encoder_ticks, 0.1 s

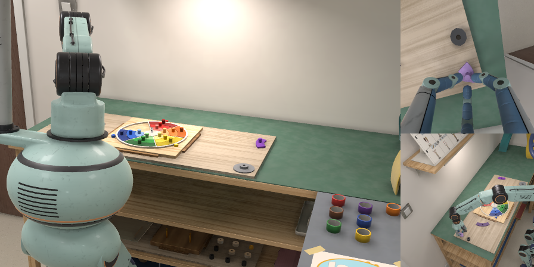R joints -33 67 42 -5 63 -7, 554 381 50, 0 0 -100, 75 67 0, 20, tips 0 -18 146, 15 9 146, -16 9 146. Torso joints 266. Base. Camera -1238 -747 734, 89 29 -36, 32 -95 2
1672,2815,2531,1991,2768,1971,20,0,-18,146,15,9,146,-16,9,146,266,0,0,2048

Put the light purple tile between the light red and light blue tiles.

1673,2828,2525,1991,2762,1971,20,0,-18,146,15,9,146,-15,9,147,266,0,0,2048
